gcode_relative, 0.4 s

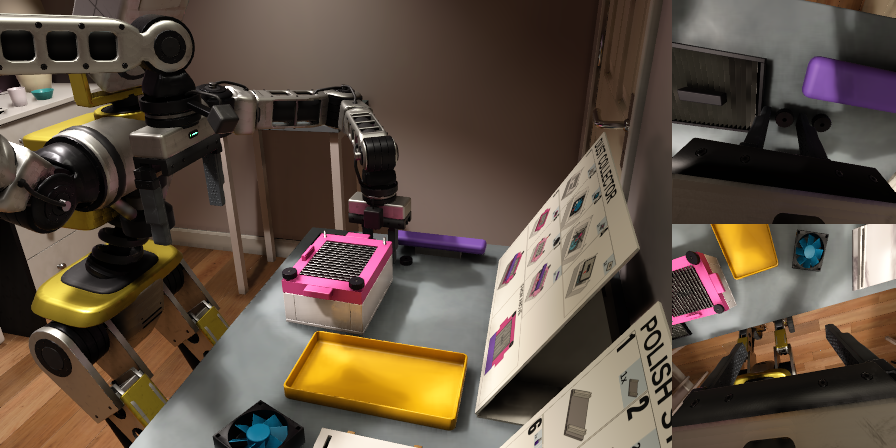R 282 -192 1064, 0 0 -100, 0 -100 0, 110. L 403 208 814, 0 0 -100, 100 -4 0, 36. Base. Camera 710 -734 1351, -35 83 -43, 93 36 -6

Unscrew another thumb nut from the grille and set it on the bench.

T2 G91 G1 X1.3 Y0.1 Z21.9 A0.0 B0.0 C0.0 S35.9
